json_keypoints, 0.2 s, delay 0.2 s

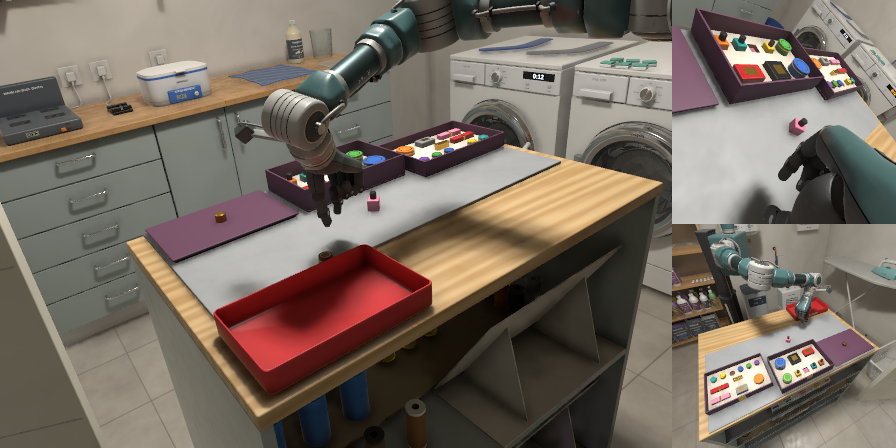R 515 -294 72, 0 -1 -100, -46 -89 0, 15, tips 15 25 124, 15 68 125, 7 43 74, -10 41 66, -21 39 59. Base. Camera 514 498 449, 0 -89 -45, -99 6 -10
{"arm": {"points": [514.6, -292.9, 192.1, 522.9, -277.8, 72.0, 506.7, -309.4, 72.2], "thumb": [14.8, 25.2, 124.0], "index": [15.5, 68.3, 125.1], "middle": [6.6, 43.2, 74.4], "ring": [-9.7, 40.6, 65.7], "little": [-21.0, 39.4, 59.2]}, "base": [0.0, 0.0, 0.000]}

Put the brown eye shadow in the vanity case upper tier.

{"arm": {"points": [533.6, -233.8, 180.2, 542.0, -219.1, 60.0, 525.0, -250.5, 60.3], "thumb": [14.9, 25.4, 124.0], "index": [15.4, 67.7, 125.0], "middle": [6.5, 43.3, 74.6], "ring": [-9.7, 40.6, 65.3], "little": [-21.5, 39.7, 59.2]}}
